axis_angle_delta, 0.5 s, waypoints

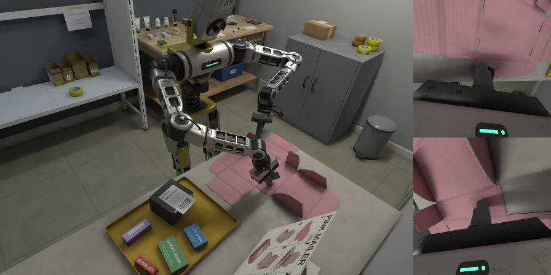R 573 -65 883, 22 34 -92, -1 -94 -35, 0. L 362 101 916, 20 -34 -92, -2 -94 34, 0. Base. Camera 927 -754 1684, -58 53 -62, 65 76 4

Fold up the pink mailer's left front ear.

right position: -1.2 -0.1 2.9; rotation: -0.01 0.97 0.25 0.5; gripper: 0.0
left position: 0.0 -2.8 -3.5
base: 0.0 0.0 0.0
